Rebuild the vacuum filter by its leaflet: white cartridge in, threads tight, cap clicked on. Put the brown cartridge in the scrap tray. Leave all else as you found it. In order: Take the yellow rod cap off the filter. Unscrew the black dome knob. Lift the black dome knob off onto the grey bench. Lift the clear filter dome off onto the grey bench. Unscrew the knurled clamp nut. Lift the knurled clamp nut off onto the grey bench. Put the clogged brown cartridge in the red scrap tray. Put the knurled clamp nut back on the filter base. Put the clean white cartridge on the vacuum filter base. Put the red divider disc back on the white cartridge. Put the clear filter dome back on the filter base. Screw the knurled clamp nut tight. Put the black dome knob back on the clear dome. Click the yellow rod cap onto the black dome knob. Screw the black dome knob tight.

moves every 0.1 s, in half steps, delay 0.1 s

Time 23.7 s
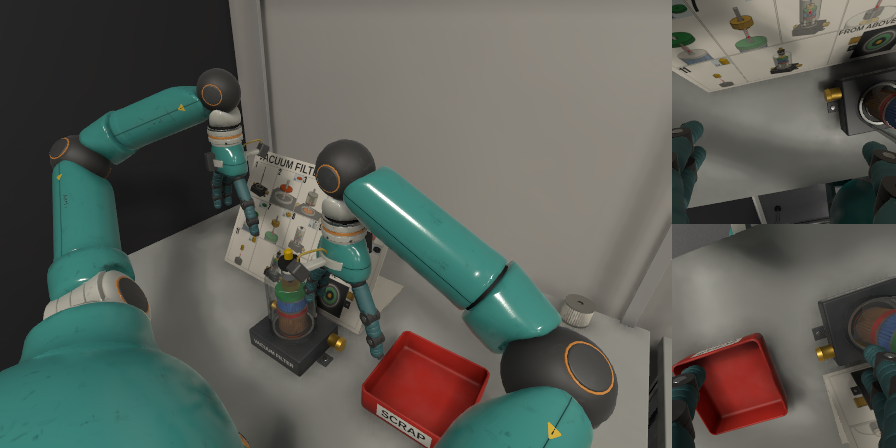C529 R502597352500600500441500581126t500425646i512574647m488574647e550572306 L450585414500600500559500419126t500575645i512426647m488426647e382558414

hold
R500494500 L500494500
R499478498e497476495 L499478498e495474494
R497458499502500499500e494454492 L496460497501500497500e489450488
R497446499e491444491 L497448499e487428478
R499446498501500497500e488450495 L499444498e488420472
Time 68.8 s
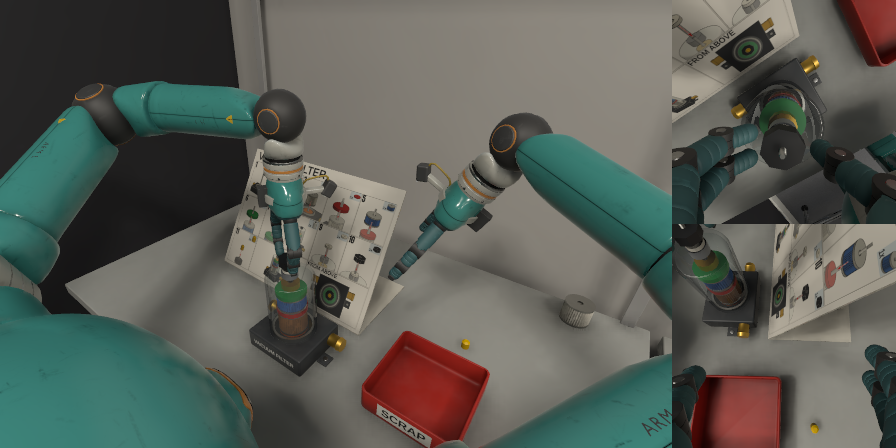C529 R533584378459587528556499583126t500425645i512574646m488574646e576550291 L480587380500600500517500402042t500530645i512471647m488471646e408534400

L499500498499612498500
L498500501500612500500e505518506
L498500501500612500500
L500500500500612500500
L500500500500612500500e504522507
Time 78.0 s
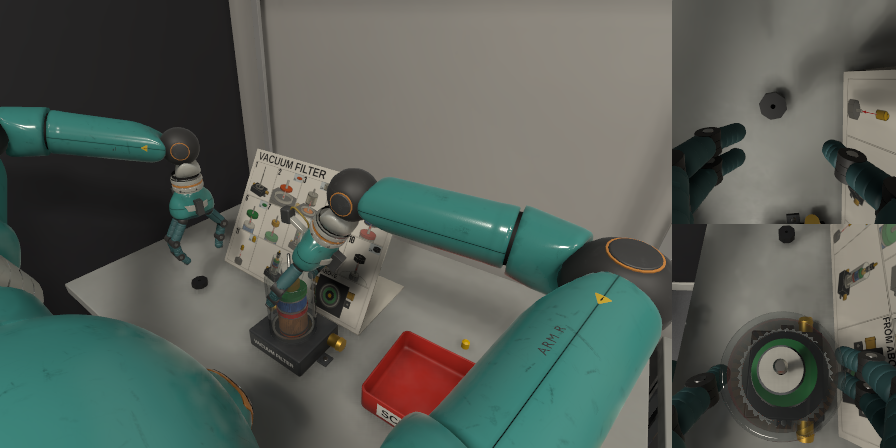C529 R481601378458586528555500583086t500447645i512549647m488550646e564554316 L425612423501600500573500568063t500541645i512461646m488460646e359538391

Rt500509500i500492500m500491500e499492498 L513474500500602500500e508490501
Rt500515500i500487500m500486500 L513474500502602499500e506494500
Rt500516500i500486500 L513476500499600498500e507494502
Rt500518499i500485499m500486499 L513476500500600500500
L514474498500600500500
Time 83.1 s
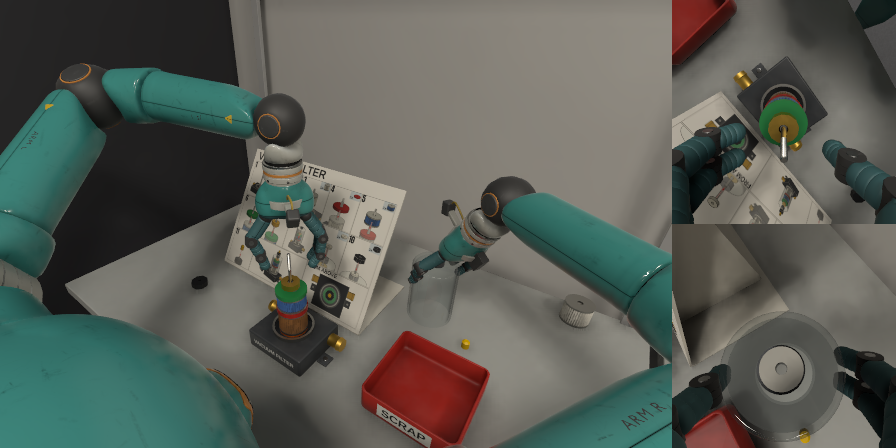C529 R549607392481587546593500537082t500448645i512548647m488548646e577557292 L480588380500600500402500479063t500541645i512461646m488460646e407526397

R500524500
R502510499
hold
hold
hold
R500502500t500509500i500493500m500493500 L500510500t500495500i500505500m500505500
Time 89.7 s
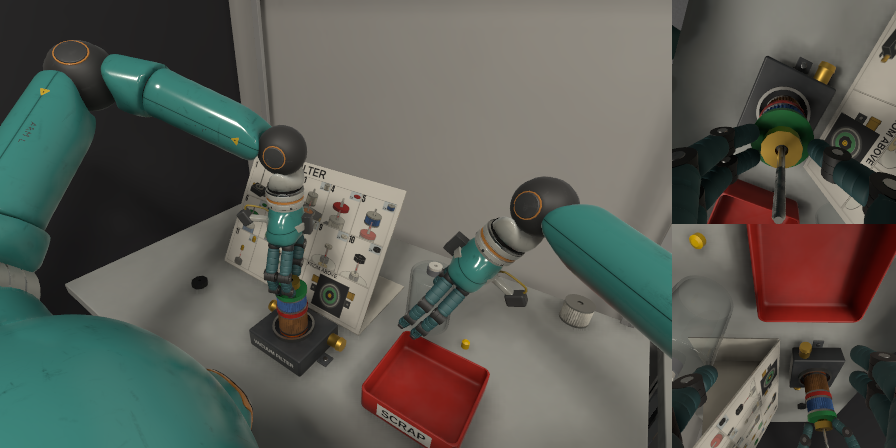C529 R536598361458587528445500417110t500435645i512562647m488563647e581563275 L480599380500600500538500593039t500528645i512472646m488473647e410519392

L502500499499612498500
L500500497499612498500
L499502498499612498500
L500500500500612500500e496518511
L500500500500612500500
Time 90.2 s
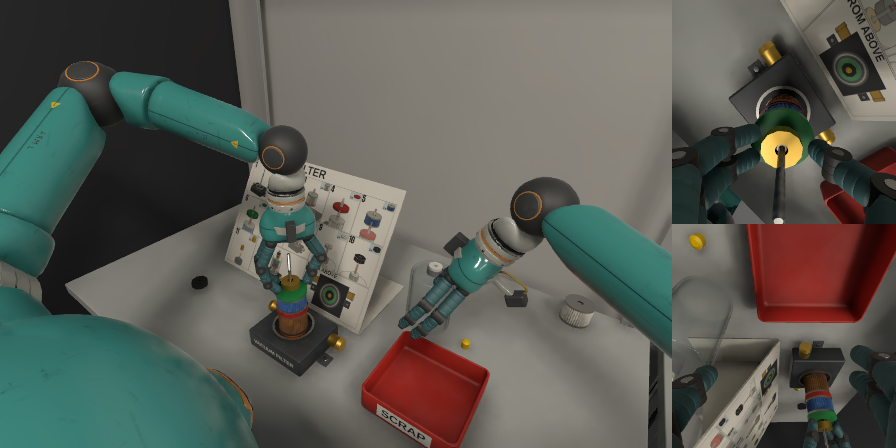C529 R536598361458587527445500417110t500435645i512562647m488563647e581563275 L480599380500600500597500524039t500529645i512473646m488473647e409526396

L502498499499612498500
L499500498499612498500e495522512
L499500498499612498500
L499500498500612500500
L500502500500612500500e498520510
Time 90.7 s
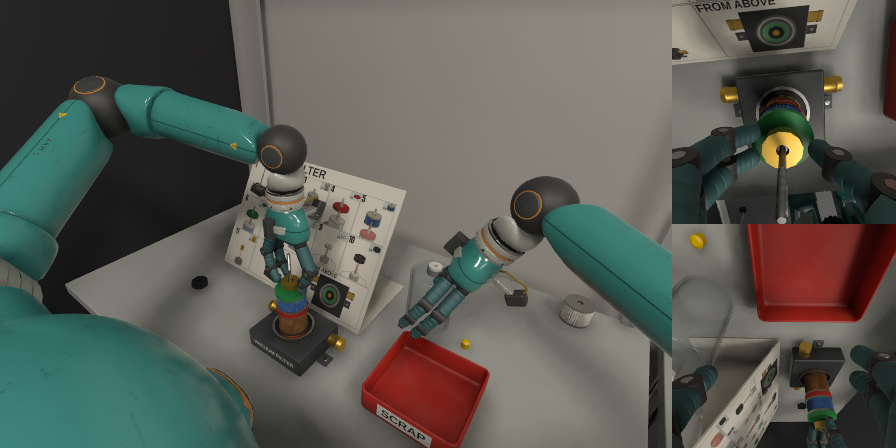C529 R536598361458587528445500417110t500435645i512562647m488563647e581563275 L480599380500600500560500420039t500529645i512473646m488472647e408531399

L500500500499612498500
L497500500499612498500
L498500501499614498500e498516507
L498500501500614500500
L500500500500612500500
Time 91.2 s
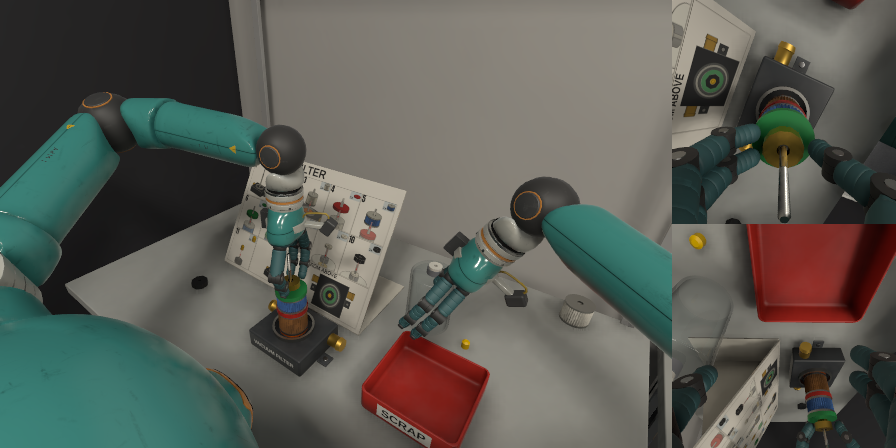C529 R536598361458587528445500417110t500435645i512562647m488563647e581563275 L480599380500600499471500404039t500529645i512473646m488472647e408537402

L500500500499604498500
L500500500499566498500e501506502
hold
hold
hold
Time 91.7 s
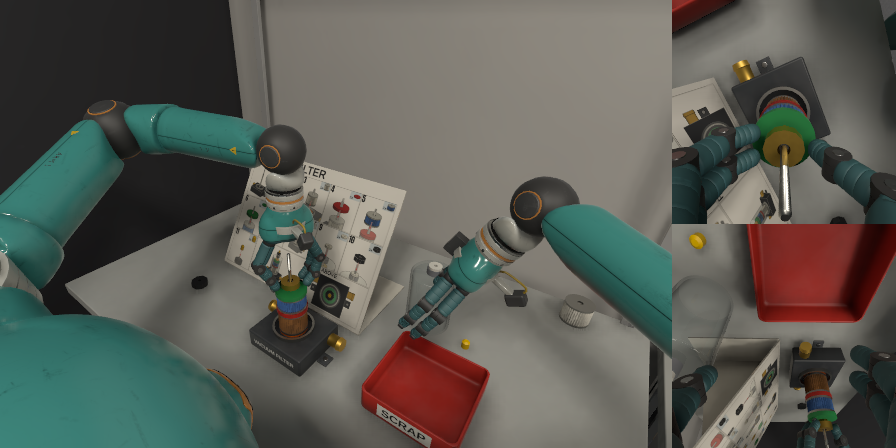C529 R536598361458587528445500417110t500435645i512562647m488563647e581563275 L480599380500600499410500457039t500529645i512473646m488472647e409540403

Lt500497501i500503501m500505500
Lt500496501i500504501m500506500
L500500500500498500500t500496500i500504500
Lt500494500i500506500m500506500
L500500500500496500500t500494500i500506500m500506500
L500500500500494500500t500498500m500506500
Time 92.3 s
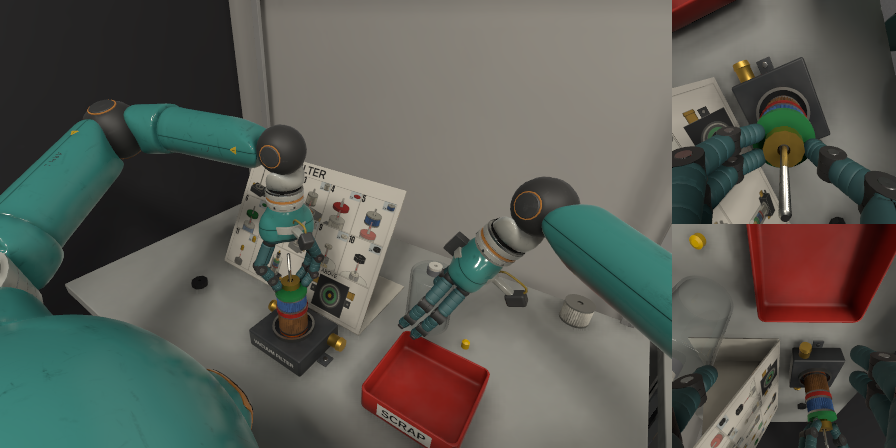C529 R536598361458587527445500417110t500435645i512562647m488563647e581563275 L480599380500600499410500456029t500524646i512477647m488478647e409540403

L500500500500488500500t500498499i500501499m500501499
L500500500500476500500t500490496i500506497m500507497
L500500500501440502500t500482493i500512495m500512495
L502500499501406502500t500476490i500517494m500517494
L502498499500392500500t500478491e499478493
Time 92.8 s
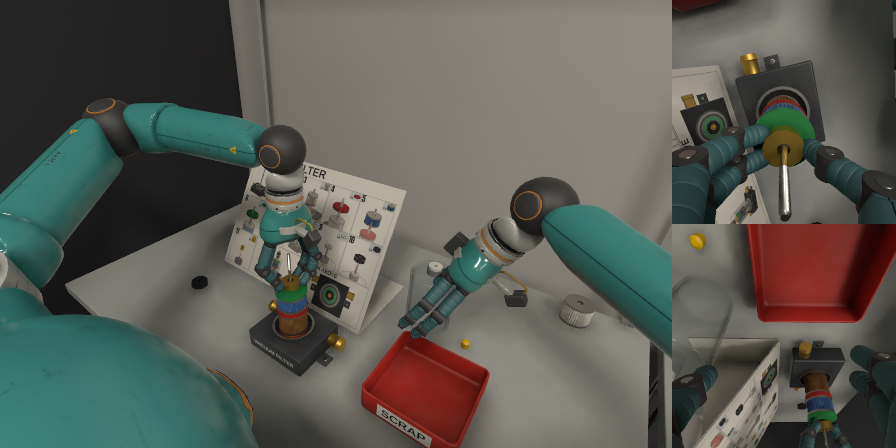C529 R536598361458587527445500417110t500435645i512562647m488563647e581563275 L479599380500600500424499435024t500522645i512480646m488481646e409539402

L502498499500388500500
L503498500500386500500
L504498499501386502500e502478490
Re500496497 L503498500501386502500
L503498500501386502500
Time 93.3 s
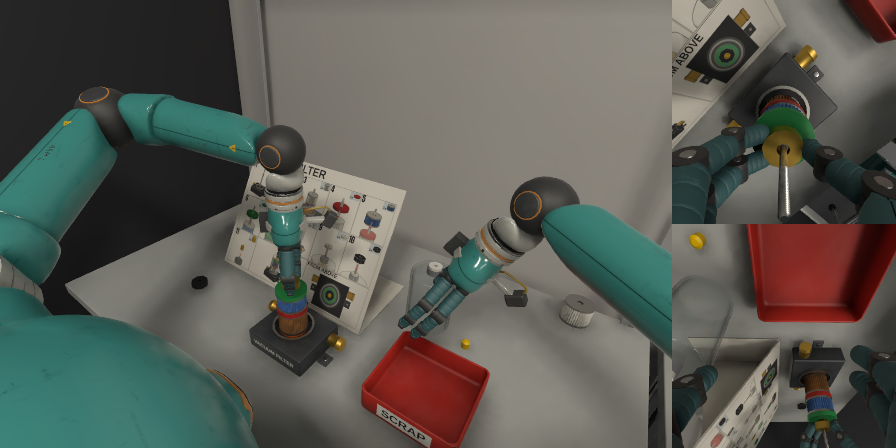C529 R536598361458587528445500417110t500435645i512562647m488563647e581564275 L480599380500600500518500402023t500521645i512480646m488482646e408534400

L504500502500386500500
L504500502500386500500
L503498503501386502500e502476487
L503500503501388502500
L503500503503388500500
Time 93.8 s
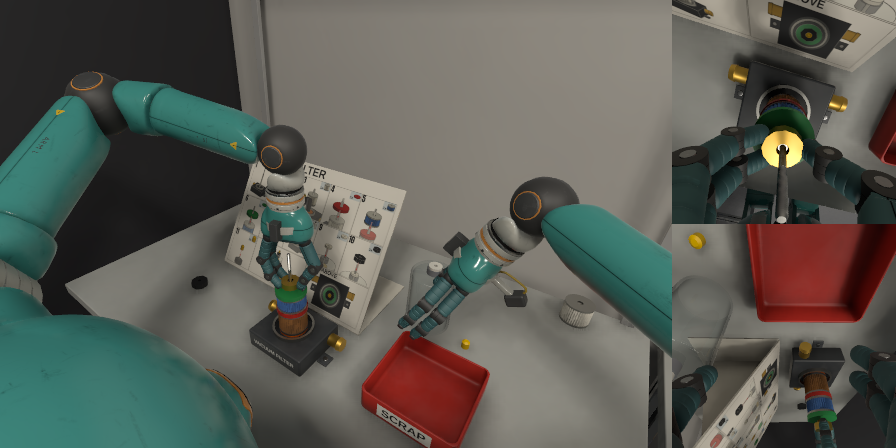C529 R536598361458587527445500417110t500435645i512562647m488563647e581563275 L480599380500600500595500468023t500521645i512480646m488482646e409528397

L503500503503386500500e501474486
L501500504500386500500
L500500503500388500500e503472482
L500500503501386502500
L500500503501386502500
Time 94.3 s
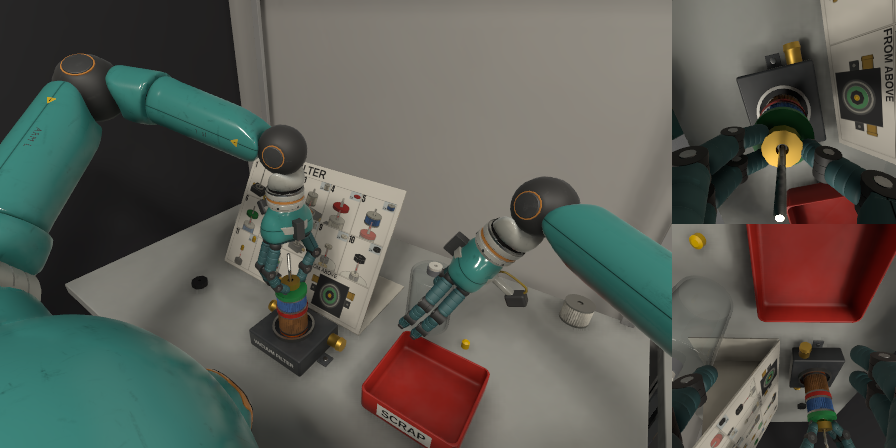C529 R536598361458587527445500417110t500435645i512562647m488563647e581563275 L480599380500600500574500567023t500521645i512480646m488482647e409521393

L500500503501386502500
L498500501501388502500e506470476
R500500500 L498500501501386502500
L498500501501386502500
L497500500501388502500
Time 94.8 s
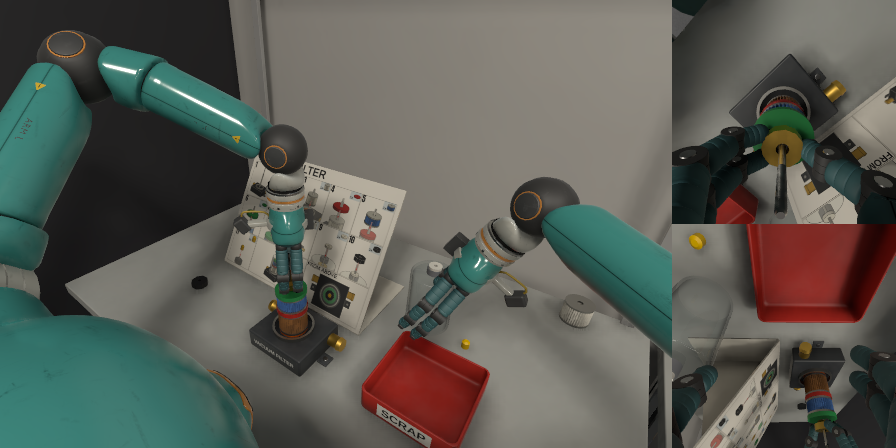C529 R536598361458587527445500417110t500435645i512562647m488563647e581563275 L480599380500600500478500597023t500521645i512480646m488482647e411514388

L497500500500396500500
L498500501500434500500
hold
L500500500501496502500
hold
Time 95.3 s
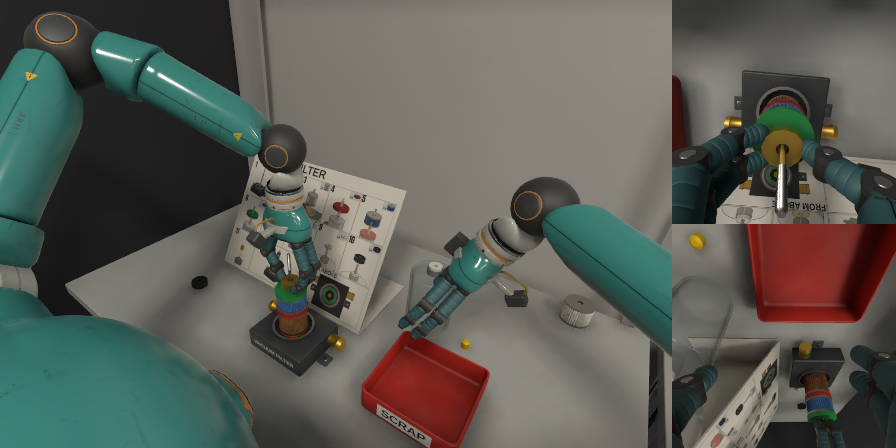C529 R536598361458587528445500417110t500435645i512562647m488563647e581563275 L480599380500600500419500559023t500521645i512480646m488482647e412509384

hold
L500502500500502500500t500485495i500513496m500513496
L500502500500506500500t500495499i500505499m500504499
L500500500500516500500t500501500i500499500m500499500
L498502501500532500500t500502500i500498500m500498500e498504504
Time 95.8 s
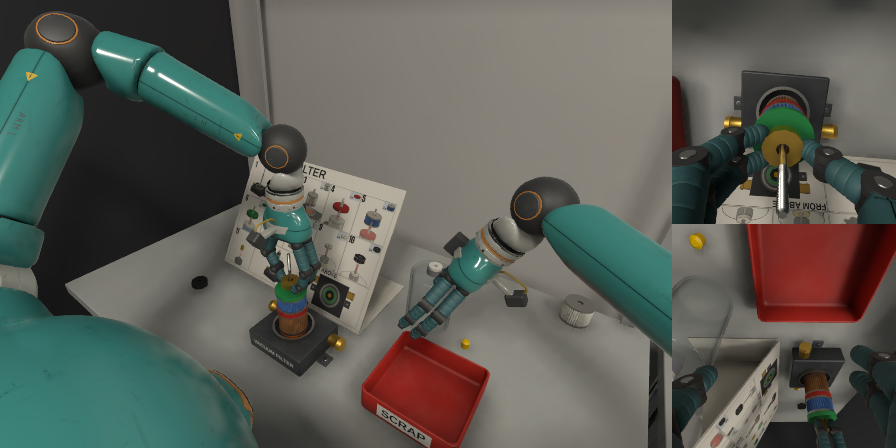C529 R536598361458587528445500417110t500435645i512562647m488563647e581563275 L480599380500600500420500560024t500521645i512480646m488482647e412509383

L500502500499566498500t500503500i500497500m500497500
L500500500499596498500t500504500i500496500m500496500
L501500502500608500500t500506500i500496500m500492500
L501500502500612500500t500504500m500493500e495526522
L502500499499612498500t500502500m500496500
